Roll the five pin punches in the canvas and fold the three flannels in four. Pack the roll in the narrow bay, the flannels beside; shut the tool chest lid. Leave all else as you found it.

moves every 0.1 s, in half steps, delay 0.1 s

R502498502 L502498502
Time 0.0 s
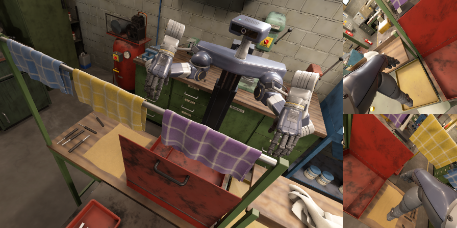C541 R506610406500600500464500407096t515488623i521606624m504606625r487607622l472604602e497623471 L613619357500600500536500593096t515512623i521394624m504394625r487393622l472396602e668629393

B500498500
B501491499
B502482498
B502473496
B502465495
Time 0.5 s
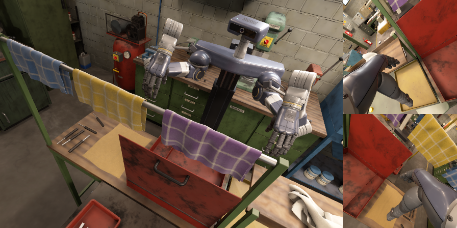C541 R500610409500600500464500407096t515488623i521606624m504606625r487607622l472604602e490623474 L607619359500600500536500593096t515512623i521394624m504394625r487393622l472396602e661629395

B503457494
B504451494
B505446493
R500500502 L500500502 B505441492
B505437492
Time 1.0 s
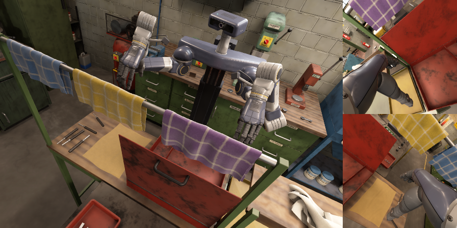C541 R467610421500600500461500408096t515488623i521606624m504606625r487607622l472604602e463623485 L572619368500600500539500592096t515512623i521394624m504394625r487393622l472396602e631629402

B505435492
B505435491
B505435491
B504436492
B504439492
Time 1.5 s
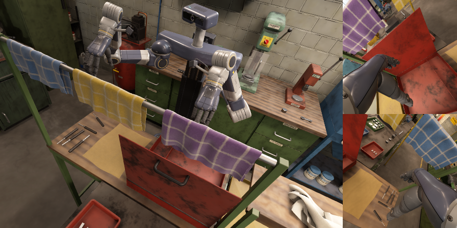C541 R429610437501600500458500409096t515488623i521606624m504606625r487607622l472604602e428623501 L533619381500600500542500591096t515512623i521394624m504394625r487393622l472396602e594629412

B504443492
B505448493
B504454494
B503461495
B502469496
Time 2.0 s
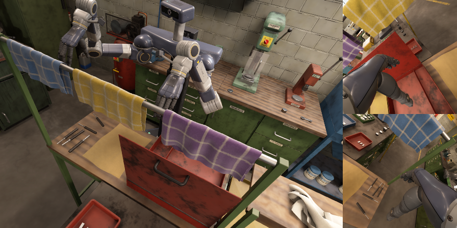C541 R403610449501600500456500410096t515488623i521606624m504606625r487607622l472604602e402623514 L505619391500600500544500590096t515512623i521394624m504394625r487393622l472396602e565629421

B502477497
B502485498
hold
hold
hold
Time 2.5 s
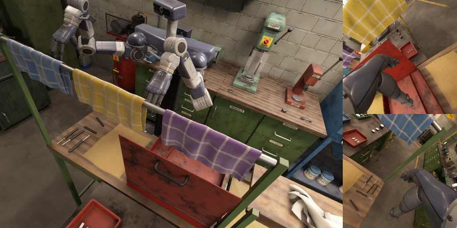C541 R398610452501600500456500410096t515488623i521606624m504606625r487607622l472604602e395623517 L499619392500600500545500589096t515512623i521394624m504394625r487393622l472396602e558629423

hold
hold
hold
hold
hold
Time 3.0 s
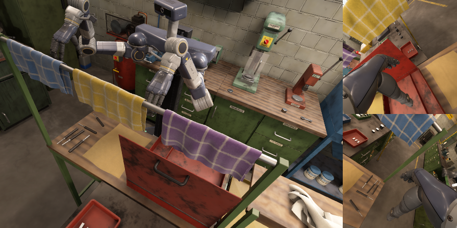C541 R398610452501600500456500410096t515488623i521606624m504606625r487607622l472604602e395623517 L500619392500600500545500589096t515512623i521394624m504394625r487393622l472396602e558629423

hold
B501500500
B508500500
B519500500
B530500500
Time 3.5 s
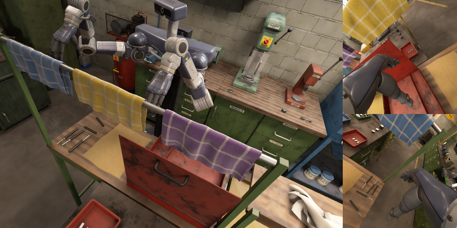C541 R397609450500600499456500410096t515488623i521606624m504606625r487607622l472604602e394623514 L499618390500600499545501589096t515512623i521394624m504394625r487393622l472396602e556629420

B535500500
B533500500
B523500500
B510500500
hold
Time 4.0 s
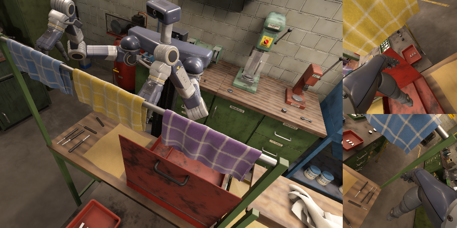C541 R389611434501600501456501410096t515488623i521606624m504606625r487607622l472604602e387623501 L491620375500600501545499589096t515512623i521394624m504394625r487393622l472396602e550629407

hold
hold
hold
hold
hold
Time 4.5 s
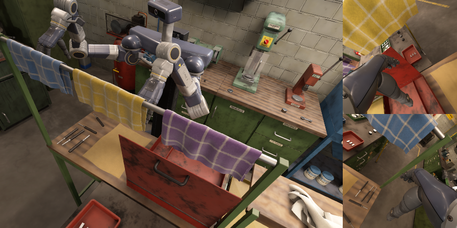C541 R390610435501600500456501410096t515488623i521606624m504606625r487607622l472604602e388623501 L492619376500600500545500590096t515512623i521394624m504394625r487393622l472396602e550629408

hold
hold
hold
hold
Ri499500500m500493500r500499500
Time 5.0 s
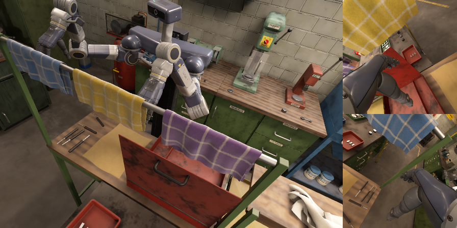C541 R390610436500600500456500410096t515488623i521606624m504606625r487607622l472604602e388623501 L492619377500600500545500589096t515512623i521394624m504394625r487393622l472396602e550629407

Ri497500500m500467494r500480501l501492504
Ri495500500m501445473r501448487l503463506
Ri495500500m502450457r502438457l507439486
Rm502474462r502460447l506448460
Rm501493479l504475456
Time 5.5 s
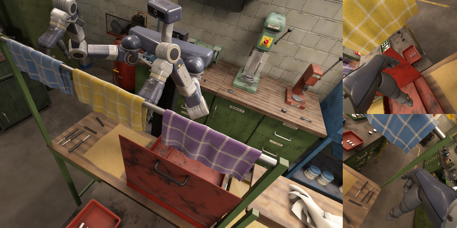C541 R390610436501600500456500410072t515488623i515605624m506545585r489540582l478542589e388623501 L492619377500600500545500589096t515512623i521394624m504394625r487393622l472396602e550629407

Rm500498493r501499488
Rm500499495r500500498
Rm500500496r500500498
Rr500501497l501500498
Rr500500498
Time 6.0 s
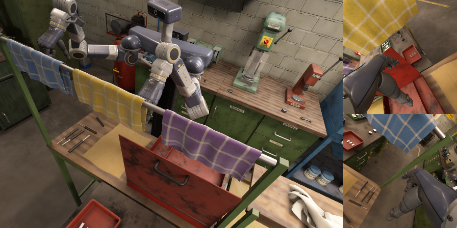C541 R390610436501600500456500410072t515488623i515605624m506544574r490540567l479538562e388623501 L492619377500600500545500589096t515512623i521394624m504394625r487393622l472396602e550629407

Rl500500498
Rr500500499
hold
Rl500501499
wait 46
R508516506500502500500t500502501i500498501e494508512
R516538511500506500500t500504501i500494502e487518527
R525560517500510500500t500505501e480524547
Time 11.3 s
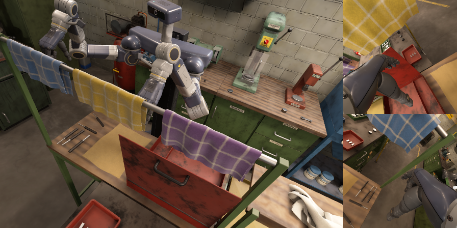C541 R392614437500600500454500411069t515489623i515603625m506544574r490540566l478539560e386625504 L492619377500600500545500589096t515512623i521394624m504394625r487393622l472396602e550629407

R531574521500512500500t500507501i500493501e478520561
R533584523500512500500e481514569
R533584523500512500500t500508500i500493499e487504569
R533584521500512498500t500508500i500497500e492496562
R533584521500512498500t500506499i500494498e494510546
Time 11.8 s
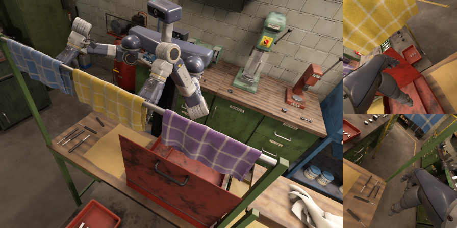C541 R400637442500600500444500417052t515501626i515593625m506544574r490540566l478539560e382627522 L492619377500600500545500590096t515512623i521394624m504394625r487393622l472396602e550629408

R533582521500512500500t500503497i500495496
R533584521500512500500t500507492i500492491
R533584521500512500500t500510484i500495492
R535584521500512500500t500510485i500493488e500536504 Le498500500
R535584523500514500500t500507492i500494494e500534502
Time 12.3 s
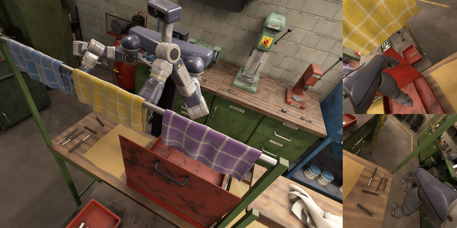C541 R409661447500600500434500424033t516514610i515581614m506544574r490540566l478539560e381637527 L492619377500600500545500589096t515512623i521394624m504394625r487393622l472396602e550629407

R533584523500514500500t500504500i501494497m500500499r500500499l501500499e502538498
R533584521500512500500t500501498i500499497m500499500r500499500l501500500e504540494
R531584519500512500500t501506498i501492497m500499500r500500501e504538494
R525586517500510500500t501507497i501492497r500500501e506540496
R521586513500506500500t501505499i501494499e508542500
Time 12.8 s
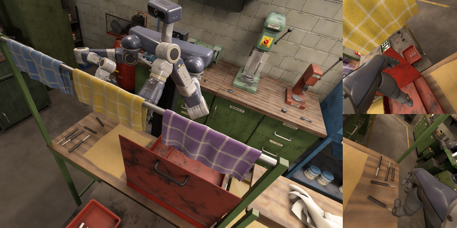C541 R417684452500600500426500433020t516522607i517571608m506543574r490540566l479539560e382647526 L492619377500600500545500590096t515512623i521394624m504394625r487393622l472396602e550629407

R512588510500504500500t500501500i500496500m500501500e508544506
R506586506i500498500e510540510
R504572502t500501500e508532510
R502552500t500503500
R502526502t501504498i501495498m500500499r500500498l500500499
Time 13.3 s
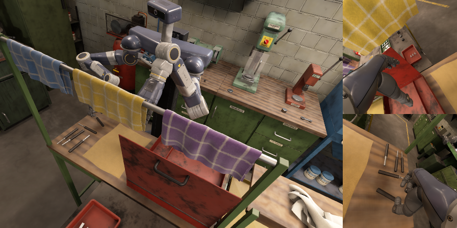C541 R419705453500600500425500434016t517525607i517568608m506544574r490540566l479539560e384657528 L492619377500600500545500589096t515512623i521394624m504394625r487393622l472396602e550629407

Rt501502500i500499500m500500501r500500499l500499500
Rt500503499i500497499m500500499l500500499
R500500502t500500501i500502501m500500501r500500501l500500501
hold
hold
R502508502
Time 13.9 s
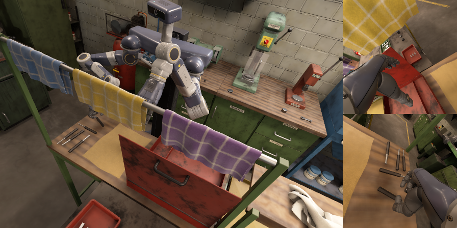C541 R419706453500600500425500434013t517527607i518567608m506544574r490540566l479539560e384658529 L492619377500600500545500589096t515512623i521394624m504394625r487393622l472396602e550629407

R500518504
R500528506
R500534508
R500534508
R498530506e502506504
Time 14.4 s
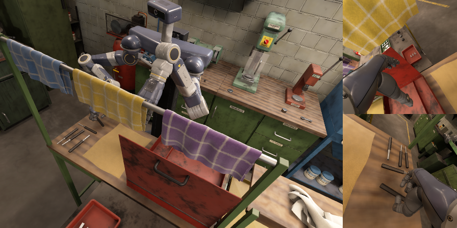C541 R418714455500600500425500434014t517527607i518567608m506544575r490540566l479539560e386661532 L492619377500600500545500589096t515512623i521394624m504394625r487393622l472396602e550629407

R500522504e500502500
R500516502e502504500
R502512502
R502510502
hold
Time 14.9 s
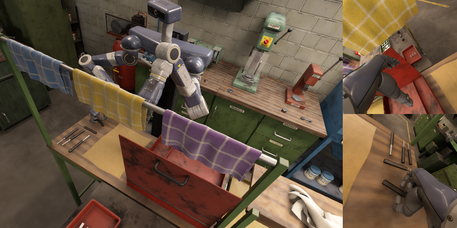C541 R418719455500600500425500434014t517527607i518567608m506544575r490540566l479539560e386662532 L492619377500600500545500589096t515512623i521394624m504394625r487393622l472396602e550629407

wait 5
R502498502
hold
hold
hold
R500500502t500505499i500496500
Ri500495500
Ri500495500
R502500502t500502500i500495500
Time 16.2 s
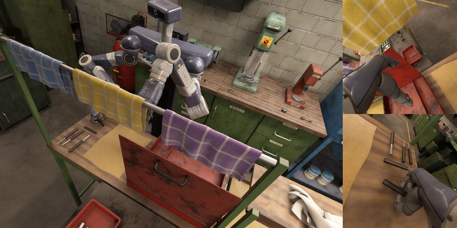C541 R418719455500600500425500434007t517531606i518563608m506544574r490540566l479539560e386662532 L492619377500600500545500589096t515512623i521394624m504394625r487393622l472396602e550629407

Ri500495500
Rt501502500i501495500
Rt500503500i500497500
Rt500500499i500499499l500500499
Rt500502499i500497498m500500498r500500498l500500498
Rt501502498m500500497r500500497l501500497
Rt501503499i501496498m500500497r500500497
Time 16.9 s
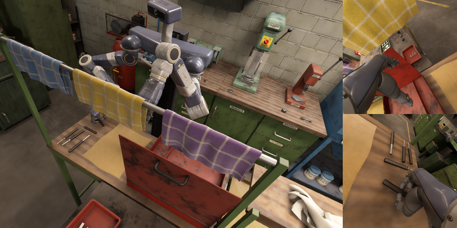C541 R418719455500600500425500434003t518533606i518558608m506544573r490540564l479539558e386662532 L492619377500600500545500589096t515512623i521394624m504394625r487393622l472396602e550629407

Rt500503499i501496499m500500497r500500497l501501497
Rm500500497r500500497
Rm500500497r500500497l500500498
Ri500496498m500500497r500500497l500500498
R500498502
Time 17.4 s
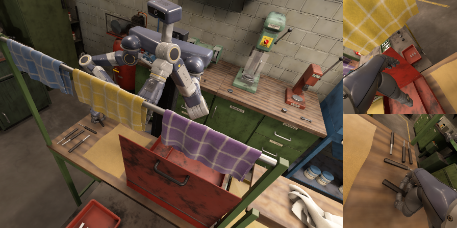C541 R418719455500600500425500434002t518534606i519558608m506544568r490540560l479540554e386662532 L492619377500600500545500589096t515512623i521394624m504394625r487393622l472396602e550629407

R500492502m500500497r500501498l500501498
R502484502
R502482502
R502480500t500504498i501496498m500501499r499501499
R500480500
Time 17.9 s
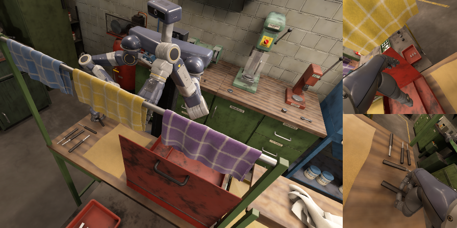C541 R418716455500600500425500434002t518534606i518557608m506544565r490541558l479541553e386661532 L492619377500600500545500589096t515512623i521394624m504394625r487393622l472396602e550629407

R500480502
R502480502
R502480502
hold
hold
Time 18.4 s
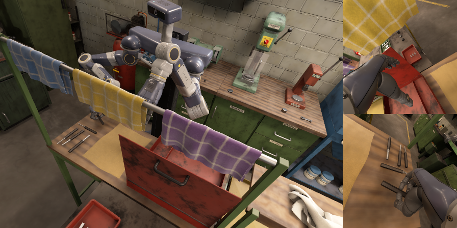C541 R418712455500600500425500434002t518534606i519557608m506545564r490541558l478541552e385660532 L492619377500600500545500589096t515512623i521394624m504394625r487393622l472396602e550629407

hold
R514496489500498500500e499498476
R531496477500494500500e502502454
R549496464500490500500e507508432
R562496454500486500500e513512417
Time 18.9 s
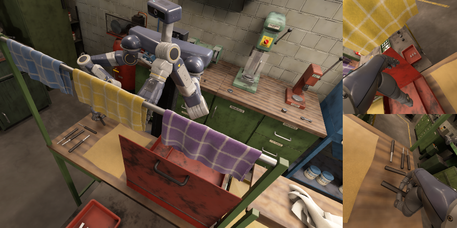C541 R424711450500600500428500431002t518534606i519557608m506545564r490541558l478541552e386661523 L492619377500600500545500589096t515512623i521394624m504394625r487393622l472396602e550629407

R566496449500486500500e521512411
R566496451500486500500e525510415
R568496451500486500500e529508419
R568494451500486500500e533506423
R568494451498486500500e535502429
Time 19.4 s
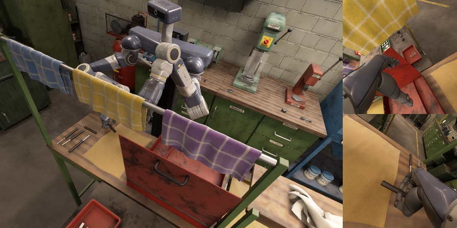C541 R444710435500600501439501421002t518534606i519557608m506545564r490541558l478541552e393663500 L492619377500600500545500589096t515512623i521394624m504394625r487393622l472396602e550629407

R566496451498486500500e537500432
R566494451498486500500e540496436
R566494451498484500500e542496440
R564496451500484500500e544496444
R560502454500486498500e542496452
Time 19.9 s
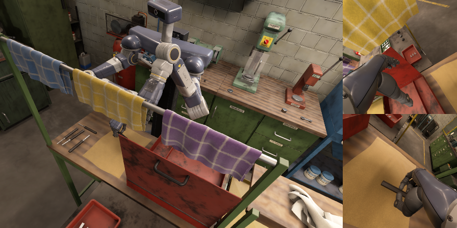C541 R460710422500600501449500414002t518534606i519557608m506545564r490541558l478541552e404662482 L492619377500600500545500590096t515512623i521394624m504394625r487393622l472396602e550629407

R543512468498492498500
R520522487498496500500
R506526498
R500526502
R498520502
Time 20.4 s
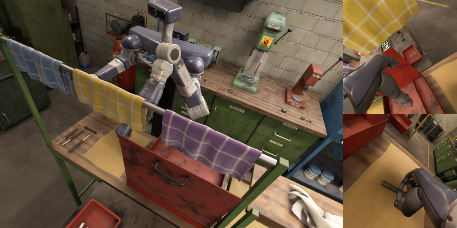C541 R466716417500600500453500412002t518534606i519557608m506545564r490541558l478541552e409664478 L492619377500600500545500589096t515512623i521394624m504394625r487393622l472396602e550629407

R498512502
R500508502
R500506502
hold
hold
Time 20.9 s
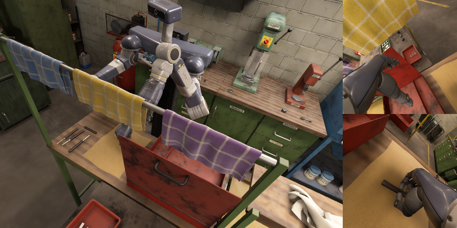C541 R466718417500600500453500412002t517534606i519557608m506545564r490541558l478541552e409666479 L492619377500600500545500589096t515512623i521394624m504394625r487393622l472396602e550629407

hold
Rt500502499i500498499
Rt501500500i500499500
Rt500498500i500502500
Rt500497500i500503500
Rt500496500i500504500
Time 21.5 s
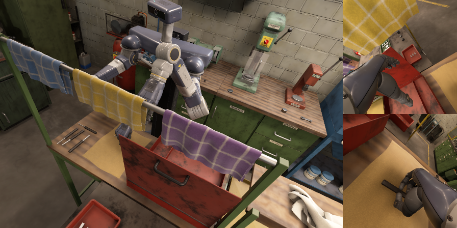C541 R466718417500600500453500412005t518532606i519559608m506545564r490541558l478541552e409666479 L492619377500600500545500589096t515512623i521394624m504394625r487393622l472396602e550629407

Rt500496500i499506500m500499503r500500502l500500502
Rm500500506r501498503l500500503
Rm500500506r500499506l500499503
Rm500500506l500500503
Rl500500502
